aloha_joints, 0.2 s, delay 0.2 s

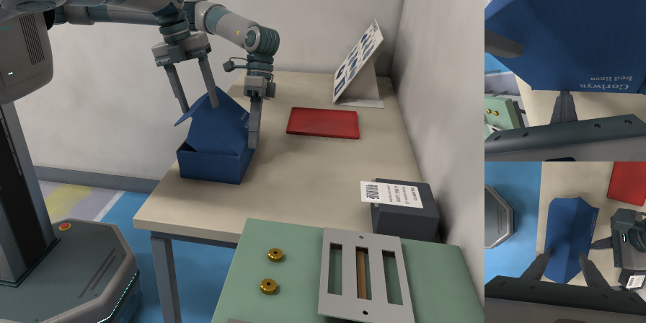R joints 110 18 -107 104 -89 74 -4, 619 -19 943, 26 0 -97, 97 -1 26, 70. L joints 87 13 -93 58 -73 69 41, 756 -20 846, -1 -42 -91, 1 91 -42, 0. Torso joints 621. Base. Camera 923 -908 1313, -19 85 -50, 98 21 -1
[1.515, 0.228, -1.616, 1.020, -1.267, 1.196, 0.714, 0.00, 1.920, 0.307, -1.868, 1.808, -1.553, 1.288, -0.075, 0.55, 0.621, 0.000, 0.000, 0.000]

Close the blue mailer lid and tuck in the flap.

[1.514, 0.227, -1.616, 1.019, -1.267, 1.197, 0.713, 0.01, 1.896, 0.304, -1.896, 1.825, -1.638, 1.259, -0.032, 0.55, 0.621, 0.000, 0.000, 0.000]
